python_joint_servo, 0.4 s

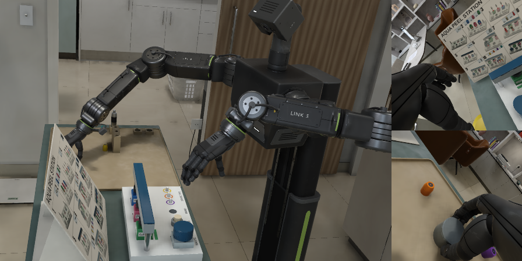R joints 89 44 -120 74 73 -27 38, 642 -289 27, 0 0 -100, 99 14 0, 37, tips 13 13 105, 20 63 106, 5 62 105, -8 34 55, -18 33 50. L joints -2 105 15 124 86 -62 42, 453 344 290, 0 0 -100, -100 0 0, 81, tips 13 10 103, 18 -89 104, 3 -90 105, -11 -90 102, -24 -88 86. Torso joints 785. Base. Camera 941 1240 836, -42 -82 -39, -91 41 11
right.servo_j([1.553, 0.774, -2.099, 1.287, 1.280, -0.472, 0.669])
right.gripper.move(0.037)
right.move_thumb(0.013, 0.013, 0.105)
right.move_index(0.020, 0.063, 0.106)
right.move_middle(0.005, 0.062, 0.105)
right.move_ring(-0.008, 0.034, 0.055)
right.move_little(-0.018, 0.033, 0.050)
left.servo_j([-0.043, 1.835, 0.253, 2.156, 1.493, -1.083, 0.729])
left.gripper.move(0.081)
left.move_thumb(0.013, 0.010, 0.103)
left.move_index(0.018, -0.089, 0.104)
left.move_middle(0.003, -0.090, 0.105)
left.move_ring(-0.011, -0.090, 0.102)
left.move_little(-0.024, -0.088, 0.086)
torso.move(0.785)
base.move(0.000, 0.000, 0.000)

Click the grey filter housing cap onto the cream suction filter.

right.servo_j([1.565, 0.780, -2.097, 1.301, 1.279, -0.484, 0.671])
right.gripper.move(0.019)
right.move_thumb(0.014, 0.038, 0.099)
right.move_index(0.019, 0.050, 0.103)
right.move_middle(0.005, 0.050, 0.102)
right.move_ring(-0.008, 0.034, 0.053)
right.move_little(-0.017, 0.033, 0.048)
